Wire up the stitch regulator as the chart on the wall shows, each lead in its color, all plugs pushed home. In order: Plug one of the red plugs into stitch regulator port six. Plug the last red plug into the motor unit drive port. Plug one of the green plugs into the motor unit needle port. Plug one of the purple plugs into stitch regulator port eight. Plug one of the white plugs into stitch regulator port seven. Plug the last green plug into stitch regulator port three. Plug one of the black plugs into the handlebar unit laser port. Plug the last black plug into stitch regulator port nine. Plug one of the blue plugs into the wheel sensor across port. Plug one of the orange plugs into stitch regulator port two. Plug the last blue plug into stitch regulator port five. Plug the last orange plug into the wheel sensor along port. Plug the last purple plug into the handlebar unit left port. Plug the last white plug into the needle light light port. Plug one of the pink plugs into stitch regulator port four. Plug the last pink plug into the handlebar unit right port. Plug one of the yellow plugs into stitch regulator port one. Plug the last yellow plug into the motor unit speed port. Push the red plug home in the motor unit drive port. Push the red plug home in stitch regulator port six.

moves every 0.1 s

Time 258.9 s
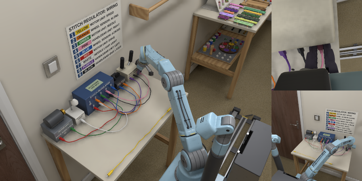C542 R504768587476595518560500580012e547713503

hold
R498501501
R500501500
R501501499
hold
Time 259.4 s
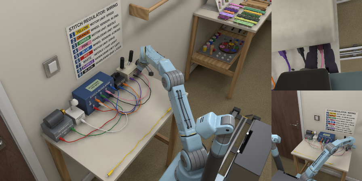C542 R504768587475595519560500580012e547712502

hold
hold
hold
R501500498499500500514
R500500498499500500508
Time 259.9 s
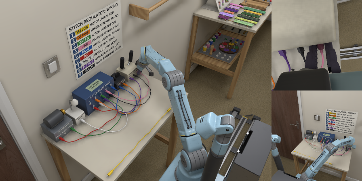C542 R504768587475595519560500580015e548712502

hold
hold
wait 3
R501497499
R502492498
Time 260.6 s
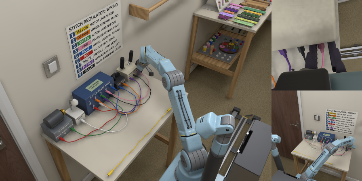C542 R504768586475595518560501580020e548712502

R504485497501500499500
R507481495501501499500
R512478490500504500500
R519477485500507500500
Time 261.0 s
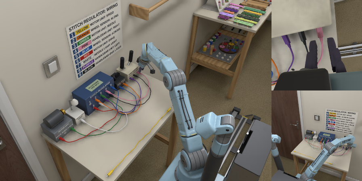C542 R508760584476595520562499578020e549707498

R521480480500511500500
R521484477500515500500
R520490475500517500500
R519494474500518500500
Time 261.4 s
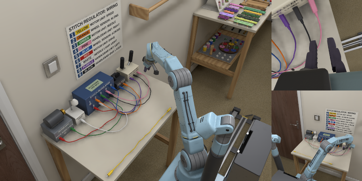C542 R517753574481595525577499563020e553696485

R518497473499517500500
R518499472499517500500
R518499469499518499500
R516499467499517499500
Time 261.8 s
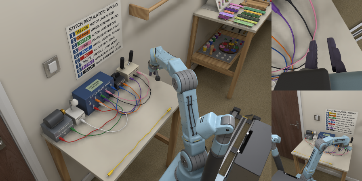C542 R524752561488595528592500540020e555688471

R514499465499517500500
R513500464499517500500
R511501464498517499500
R510501465498517499500
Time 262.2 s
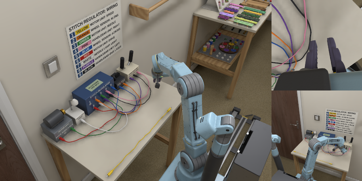C542 R530752545495596529599500515020e559682456

R510500466499517499500
R511499465499518499500
R511500467499517500500
R511500467499517500500
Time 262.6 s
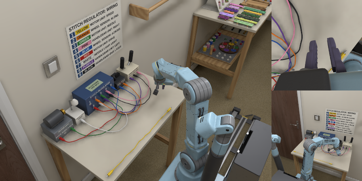C542 R534752530503596528599500488020e564679444

R512501468499517500500
R511504470499517500500
R511508471499517499500
R511512472499517499500
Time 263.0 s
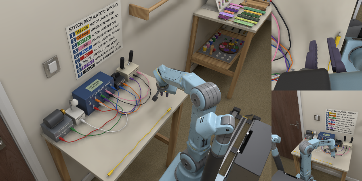C542 R539754517510596526593500463020e570678435

R510513474500516500500
R509513478500514500500
R507511482500512500500
R505509486500510500500
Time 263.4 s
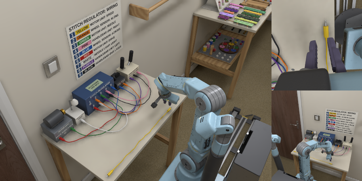C542 R543760506516596523583500444020e573678430

R503506491500507500500
R502504494499504500500
hold
hold
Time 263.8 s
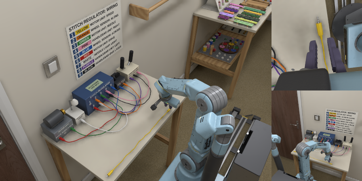C542 R544762503517596521578500438020e574678430

hold
R501501500
R501502500
R501503501
R501505501
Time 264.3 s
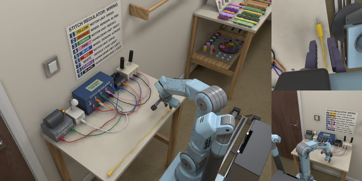C542 R544763504517596521578500438020e574678430

R501505501
R501505501
R500505502
R500505501
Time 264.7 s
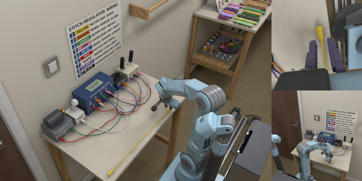C542 R545765504517596521578500438020e573678431

R501505501
R501505501
R501506501
R501506501
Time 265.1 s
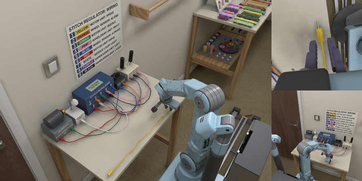C542 R545767505517596521578500438020e572678432

R500505501
R500505501
R501505501
R501505501
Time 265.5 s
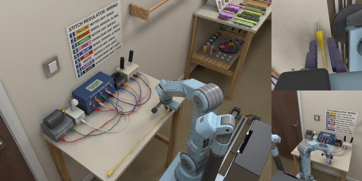C542 R545770505517596521578500438020e571678433

R500505501
R501505502
R501504502
R501503501
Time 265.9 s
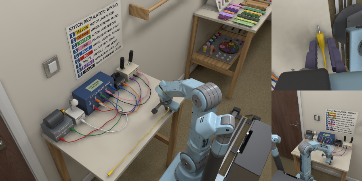C542 R546771506517596521578500438020e570678435

R500502500
hold
hold
R500500500500500500480
hold
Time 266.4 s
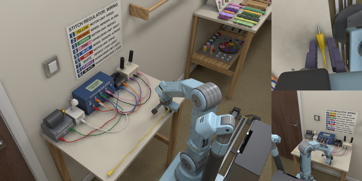C542 R546772506517596521578500438019e570678435

hold
hold
hold
hold
